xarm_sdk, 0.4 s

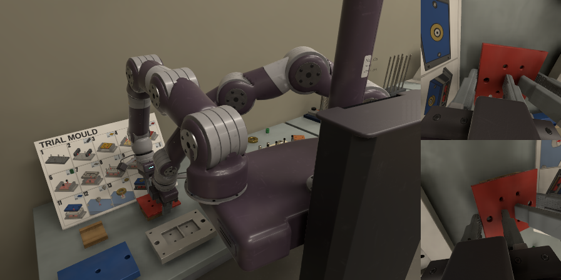R 375 247 45, 37 6 -93, 92 14 37, 37. L 457 259 44, -27 -4 -96, -95 -15 28, 46. Base. Camera -375 373 644, 83 -34 -44, -40 -91 -5
right.set_servo_cartesian([375.2, 246.6, 45.5, 158.2, 0.0, 98.8])
right.set_gripper_position(335)
left.set_servo_cartesian([456.9, 259.2, 44.1, 164.0, 0.2, -81.2])
left.set_gripper_position(419)
base.move(0.0, 0.0, 0.0)

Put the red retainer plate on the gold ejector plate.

right.set_servo_cartesian([378.8, 251.7, 46.9, 157.3, -0.1, 98.9])
right.set_gripper_position(323)
left.set_servo_cartesian([451.0, 261.0, 42.5, 162.8, -0.1, -81.1])
left.set_gripper_position(407)
base.move(3.2, -20.7, 0.0)
